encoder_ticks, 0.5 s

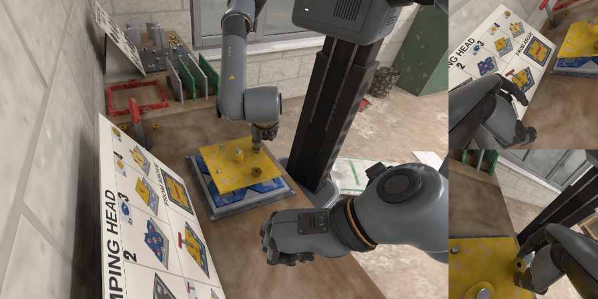R joints 82 0 -106 33 -58 98 19, 462 68 863, 1 0 -100, -90 -44 0, 10, tips 15 27 123, 25 63 124, 6 44 72, -13 40 64. L joints 68 56 -100 41 -21 52 94, 687 327 915, 0 0 -100, -57 82 0, 24, tips 17 -19 124, 26 -74 125, 6 -44 75, -13 -41 66. Torso joints 708. Camera 907 402 1324, -51 -55 -66, -75 66 2
2982,2047,840,2428,1385,3162,2260,10,15,27,123,25,63,124,6,44,72,-13,40,64,2826,2684,905,2512,1812,2640,3112,24,17,-19,124,26,-74,125,6,-44,75,-13,-41,66,708

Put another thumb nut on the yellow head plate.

2860,2291,1001,2682,1443,2859,2848,0,19,45,118,24,48,119,6,44,67,-13,40,58,2821,2678,906,2505,1815,2639,3108,24,17,-19,124,26,-74,125,6,-44,75,-13,-41,66,712
